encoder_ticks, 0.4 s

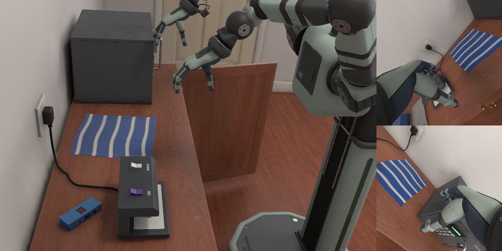R joints 155 24 35 105 43 -15 -16, 538 -182 1065, 0 0 -100, 100 0 0, 81, tips 13 -8 104, 18 86 105, 3 86 105, -10 86 102. L joints 150 27 53 113 59 -9 -9, 498 137 1055, 0 0 -100, -100 0 0, 81, tips 13 8 104, 18 -86 105, 3 -86 105, -10 -86 102. Torso joints 666. Camera 657 1103 1512, -13 -85 -51, -99 11 8
3815,2321,2446,3242,2541,1876,1872,81,13,-8,104,18,86,105,3,86,105,-10,86,102,3752,2360,2653,3333,2717,1946,1951,81,13,8,104,18,-86,105,3,-86,105,-10,-86,102,666

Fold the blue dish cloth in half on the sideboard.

3828,2271,2497,3286,2565,1881,1975,48,13,11,105,18,68,106,3,69,105,-10,69,102,3616,2271,2613,3166,2636,1987,1885,48,13,-11,105,18,-68,106,3,-68,105,-10,-69,102,666
